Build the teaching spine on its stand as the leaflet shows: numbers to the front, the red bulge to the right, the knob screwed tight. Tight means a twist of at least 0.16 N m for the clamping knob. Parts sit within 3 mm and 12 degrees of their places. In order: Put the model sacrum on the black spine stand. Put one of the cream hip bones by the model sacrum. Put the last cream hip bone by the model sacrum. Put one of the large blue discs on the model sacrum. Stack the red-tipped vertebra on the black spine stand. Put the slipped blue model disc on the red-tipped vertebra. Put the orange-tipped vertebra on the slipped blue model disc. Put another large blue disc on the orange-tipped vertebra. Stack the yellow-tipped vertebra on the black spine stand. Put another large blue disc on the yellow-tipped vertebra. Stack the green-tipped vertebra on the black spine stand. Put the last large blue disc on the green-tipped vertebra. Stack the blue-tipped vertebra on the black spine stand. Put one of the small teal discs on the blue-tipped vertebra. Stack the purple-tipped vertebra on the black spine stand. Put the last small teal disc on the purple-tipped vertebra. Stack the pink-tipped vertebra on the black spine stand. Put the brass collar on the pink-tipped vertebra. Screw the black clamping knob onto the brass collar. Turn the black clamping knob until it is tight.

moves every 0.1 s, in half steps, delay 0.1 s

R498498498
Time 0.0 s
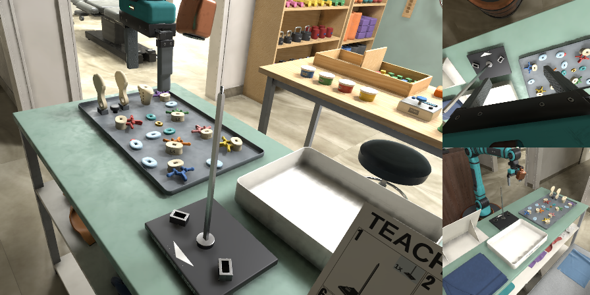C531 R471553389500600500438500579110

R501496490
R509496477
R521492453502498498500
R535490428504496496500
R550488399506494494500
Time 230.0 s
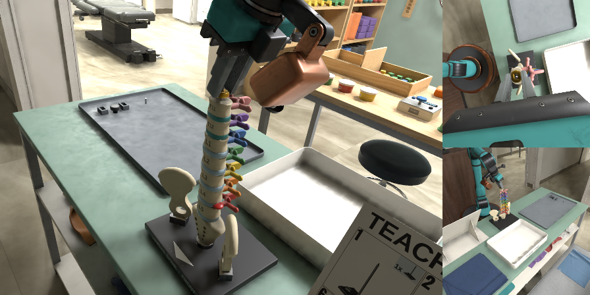C531 R504545362475592529576500565021

hold
hold
R496498500500500500516
hold
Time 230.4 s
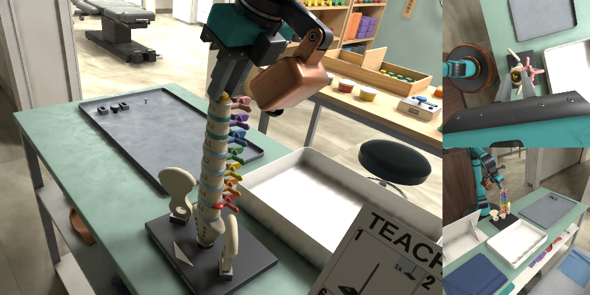C531 R504546362475592529576500565021

hold
R496498500
hold
R500492498
R506484494
R513470487
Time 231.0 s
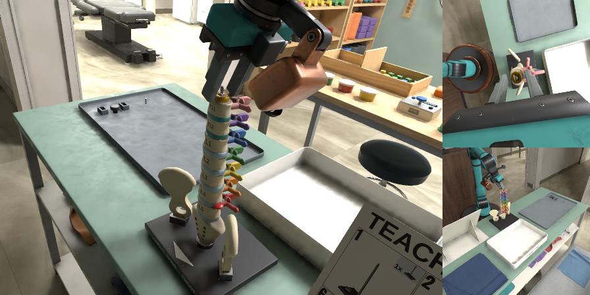C531 R503546362475592529576500565037

R517458481
R511452489500494498500
R494458504498490498500
R468474536496482496500
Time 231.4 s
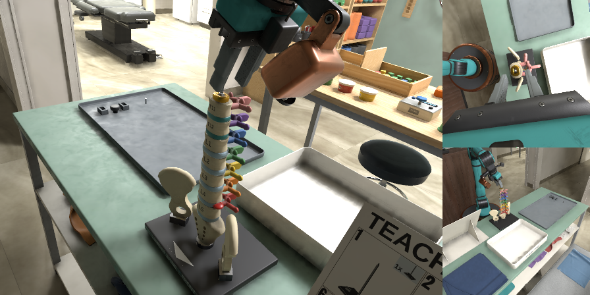C531 R506540359475592529576500565037

R442494566494476494503
R422516591493472492500
R411532608493472492500
R407542616493472492500
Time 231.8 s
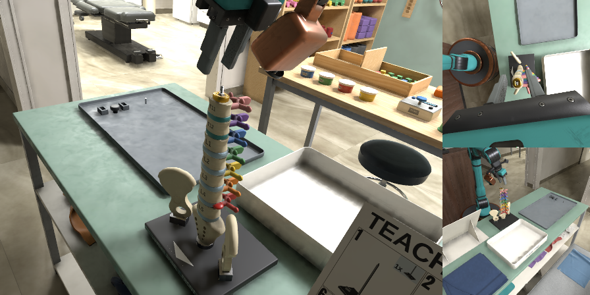C531 R499538369474594523567500574040

R410548620495470492500
R412552620495470490500
R414554620497470490500
R414556620497472490500
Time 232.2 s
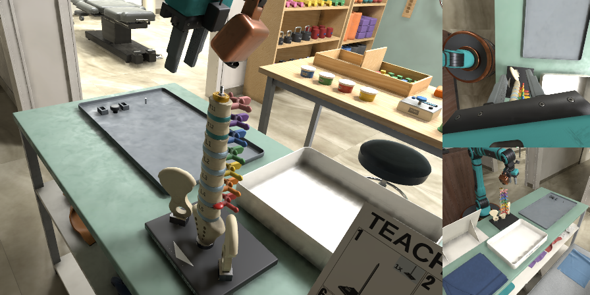C531 R484546389475596515553501585040

R416558620497472492503
R420560619497470492500
R422564621497470492500
R424564621497470492500
